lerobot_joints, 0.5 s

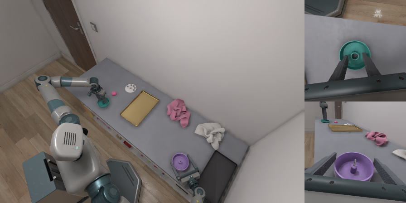R joints 35 65 -57 95 -32 46 -96, 568 -268 50, 25 92 -31, 97 -26 0, 128. L joints 76 100 -94 124 -98 74 -125, 340 560 43, 0 0 -100, -50 87 0, 48. Torso joints 678. Base. Camera 234 -412 1283, 32 46 -83, 81 -58 -1
{"right_j1.pos": 34.9, "right_j2.pos": 65.5, "right_j3.pos": -56.6, "right_j4.pos": 94.7, "right_j5.pos": -32.1, "right_j6.pos": 46.5, "right_j7.pos": -95.7, "right_grip.pos": 100, "left_j1.pos": 76.3, "left_j2.pos": 99.6, "left_j3.pos": -94.4, "left_j4.pos": 123.6, "left_j5.pos": -98.3, "left_j6.pos": 73.5, "left_j7.pos": -125.0, "left_grip.pos": 38, "t1.pos": 678.4, "forward.pos": 0.0, "left.pos": 0.0, "turn_left.pos": 0.0}

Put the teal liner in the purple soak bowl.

{"right_j1.pos": 33.2, "right_j2.pos": 63.8, "right_j3.pos": -56.3, "right_j4.pos": 92.1, "right_j5.pos": -32.1, "right_j6.pos": 47.2, "right_j7.pos": -98.2, "right_grip.pos": 100, "left_j1.pos": 74.2, "left_j2.pos": 98.4, "left_j3.pos": -96.5, "left_j4.pos": 122.4, "left_j5.pos": -100.5, "left_j6.pos": 69.8, "left_j7.pos": -124.4, "left_grip.pos": 38, "t1.pos": 678.5, "forward.pos": 0.0, "left.pos": 0.0, "turn_left.pos": 0.0}
